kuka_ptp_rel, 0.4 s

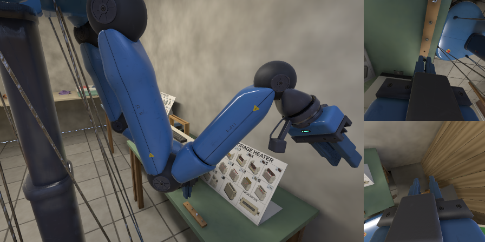R joints 40 8 135 0 -97 -38, 440 -518 507, 55 -46 -70, -18 -88 44, 27. L joints -36 8 63 0 -71 -54, 385 -6 71, 0 0 -100, -100 0 0, 8. Torso joints 843. Base. Camera -31 -646 708, 49 81 -32, 86 -51 0

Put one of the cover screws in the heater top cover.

R: PTP_REL {A1 -0.03, A2 0.02, A3 -0.07, A4 -0.03, A5 0.03, A6 0.01}
L: PTP_REL {A1 1.33, A2 0.58, A3 2.50, A4 0.01, A5 -3.10, A6 1.17}
L: GRIP(0.0)
